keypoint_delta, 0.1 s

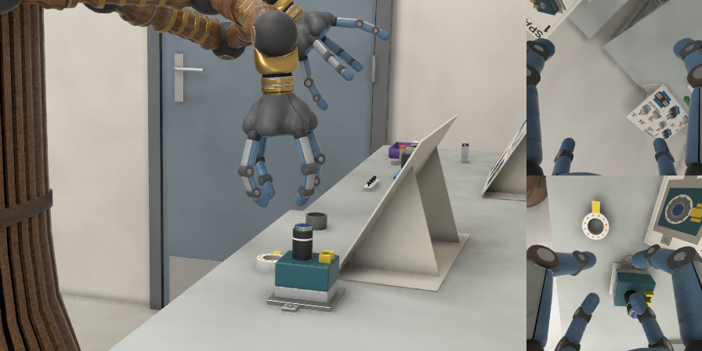R 43 333 1540, 8 100 -3, 57 -7 -82, 74, tips 0 -47 179, 46 0 178, 0 47 179, -46 0 179. L 216 153 2111, 76 64 -14, -62 77 15, 195, tips 0 110 179, 110 0 179, 0 -110 179, -110 0 179. Camera 1341, 0 19 98, 100 -2 0

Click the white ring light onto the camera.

R496523531494496505480505506t500500500i500500500m500499500r500500500 L501500498t500500500i500500500m500500500r500500500
